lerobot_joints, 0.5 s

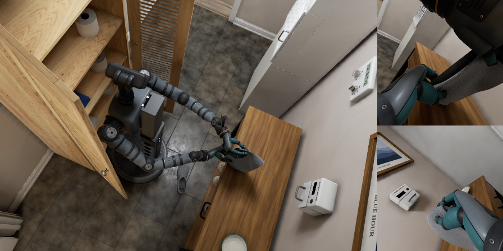R joints -66 10 -144 56 -80 -19 126, -616 -26 1058, -100 0 5, 1 100 9, 8, tips 13 36 124, 22 59 126, 4 59 127, -12 57 122, -28 54 110. L joints -57 9 -122 57 -27 -11 61, -588 -27 877, -98 6 -19, 7 100 0, 14, tips 17 -34 124, 21 -62 126, 4 -63 125, -13 -58 122, -28 -59 109. Torso joints 604. Camera -346 549 2402, 4 -39 -92, -91 -39 13
{"right_j1.pos": -66.0, "right_j2.pos": 9.9, "right_j3.pos": -143.7, "right_j4.pos": 56.1, "right_j5.pos": -80.4, "right_j6.pos": -19.4, "right_j7.pos": 125.7, "right_grip.pos": 9, "right_thumb_x.pos": 13.0, "right_thumb_y.pos": 35.5, "right_thumb_z.pos": 124.1, "right_index_x.pos": 21.8, "right_index_y.pos": 58.6, "right_index_z.pos": 125.8, "right_middle_x.pos": 4.2, "right_middle_y.pos": 59.1, "right_middle_z.pos": 126.6, "right_ring_x.pos": -12.4, "right_ring_y.pos": 56.7, "right_ring_z.pos": 122.0, "right_little_x.pos": -28.3, "right_little_y.pos": 53.6, "right_little_z.pos": 109.5, "left_j1.pos": -57.4, "left_j2.pos": 8.8, "left_j3.pos": -122.4, "left_j4.pos": 56.9, "left_j5.pos": -26.8, "left_j6.pos": -11.2, "left_j7.pos": 61.1, "left_grip.pos": 14, "left_thumb_x.pos": 17.0, "left_thumb_y.pos": -33.9, "left_thumb_z.pos": 124.1, "left_index_x.pos": 20.9, "left_index_y.pos": -62.3, "left_index_z.pos": 125.7, "left_middle_x.pos": 4.2, "left_middle_y.pos": -62.9, "left_middle_z.pos": 124.8, "left_ring_x.pos": -12.9, "left_ring_y.pos": -58.2, "left_ring_z.pos": 121.8, "left_little_x.pos": -27.9, "left_little_y.pos": -59.2, "left_little_z.pos": 109.1, "t1.pos": 603.9}

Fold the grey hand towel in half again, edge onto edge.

{"right_j1.pos": -65.8, "right_j2.pos": 16.0, "right_j3.pos": -140.2, "right_j4.pos": 59.8, "right_j5.pos": -80.3, "right_j6.pos": -17.8, "right_j7.pos": 117.5, "right_grip.pos": 0, "right_thumb_x.pos": 16.2, "right_thumb_y.pos": 52.9, "right_thumb_z.pos": 118.2, "right_index_x.pos": 20.8, "right_index_y.pos": 48.5, "right_index_z.pos": 122.5, "right_middle_x.pos": 4.6, "right_middle_y.pos": 51.1, "right_middle_z.pos": 122.7, "right_ring_x.pos": -12.1, "right_ring_y.pos": 53.8, "right_ring_z.pos": 120.8, "right_little_x.pos": -27.0, "right_little_y.pos": 53.1, "right_little_z.pos": 109.1, "left_j1.pos": -58.9, "left_j2.pos": 5.0, "left_j3.pos": -122.0, "left_j4.pos": 55.0, "left_j5.pos": -26.5, "left_j6.pos": -18.8, "left_j7.pos": 65.9, "left_grip.pos": 0, "left_thumb_x.pos": 16.1, "left_thumb_y.pos": -44.0, "left_thumb_z.pos": 121.1, "left_index_x.pos": 20.3, "left_index_y.pos": -54.6, "left_index_z.pos": 123.5, "left_middle_x.pos": 4.4, "left_middle_y.pos": -60.8, "left_middle_z.pos": 124.1, "left_ring_x.pos": -12.7, "left_ring_y.pos": -56.8, "left_ring_z.pos": 121.2, "left_little_x.pos": -27.8, "left_little_y.pos": -59.4, "left_little_z.pos": 109.1, "t1.pos": 603.5}
